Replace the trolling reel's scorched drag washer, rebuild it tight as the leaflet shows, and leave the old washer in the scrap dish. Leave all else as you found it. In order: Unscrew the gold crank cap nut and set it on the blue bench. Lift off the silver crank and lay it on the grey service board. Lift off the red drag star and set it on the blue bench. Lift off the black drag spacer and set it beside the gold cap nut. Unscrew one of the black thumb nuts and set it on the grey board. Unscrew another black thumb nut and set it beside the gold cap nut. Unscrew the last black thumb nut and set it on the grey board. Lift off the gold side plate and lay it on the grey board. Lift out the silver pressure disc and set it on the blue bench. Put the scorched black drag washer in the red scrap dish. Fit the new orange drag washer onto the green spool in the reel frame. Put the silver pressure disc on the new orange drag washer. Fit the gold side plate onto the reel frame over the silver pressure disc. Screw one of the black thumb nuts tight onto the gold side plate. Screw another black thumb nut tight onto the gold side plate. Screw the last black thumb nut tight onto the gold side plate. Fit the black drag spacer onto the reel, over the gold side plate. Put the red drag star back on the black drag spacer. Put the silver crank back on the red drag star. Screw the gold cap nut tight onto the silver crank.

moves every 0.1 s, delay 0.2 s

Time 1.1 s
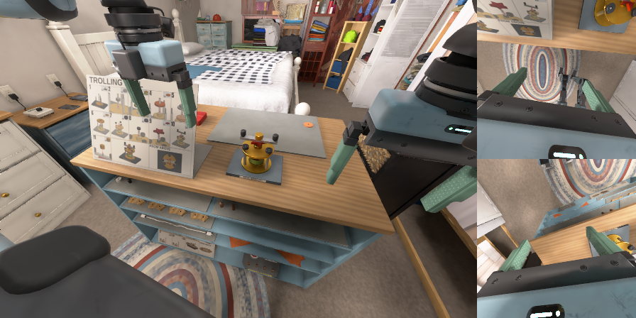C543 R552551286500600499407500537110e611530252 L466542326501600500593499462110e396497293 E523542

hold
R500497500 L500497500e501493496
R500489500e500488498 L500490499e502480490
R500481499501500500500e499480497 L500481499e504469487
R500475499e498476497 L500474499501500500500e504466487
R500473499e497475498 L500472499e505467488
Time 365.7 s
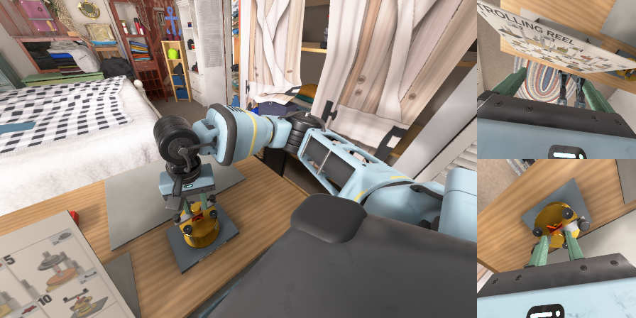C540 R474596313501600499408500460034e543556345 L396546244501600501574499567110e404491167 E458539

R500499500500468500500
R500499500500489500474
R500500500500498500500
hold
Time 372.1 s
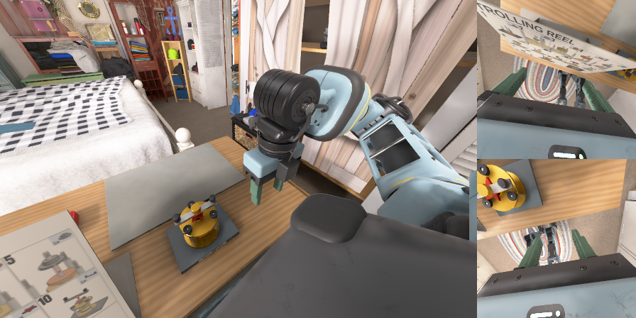C540 R519577310500600500581500559058e585545342 L396546244501600501574499567110e404491167 E458539

hold
hold
hold
hold
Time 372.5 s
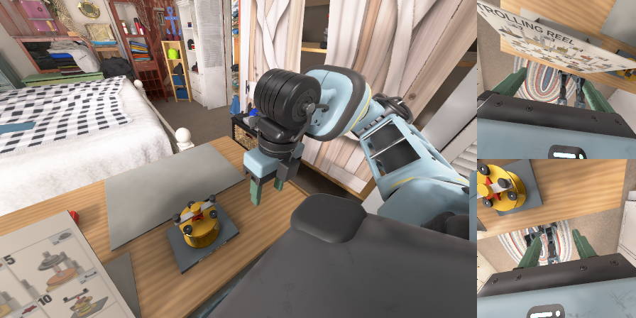C540 R519577310500600500581500559060e585544342 L396546244501600501574499567110e404491167 E458539

hold
hold
hold
hold
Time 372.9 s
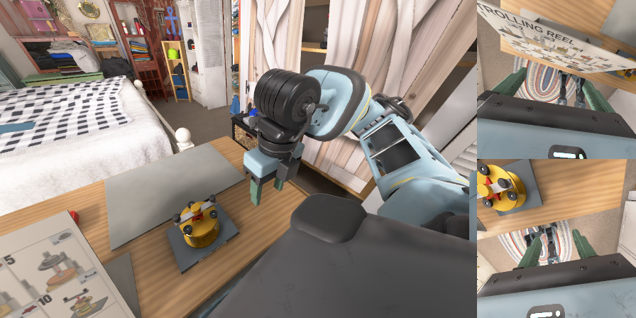C540 R519577310500600500581500559060e585544342 L396546244501600501574499567110e404491167 E458539

hold
hold
hold
hold
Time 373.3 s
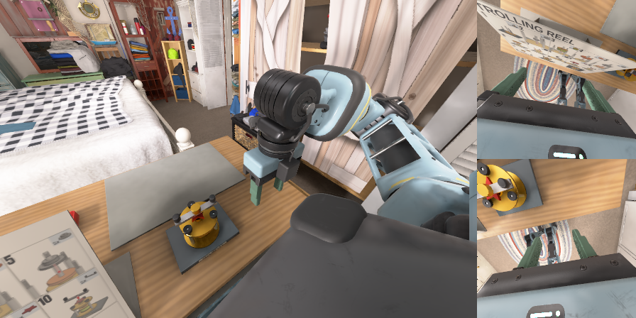C540 R519577310500600500581500559060e585544342 L396546244501600501574499567110e404491167 E458539

done
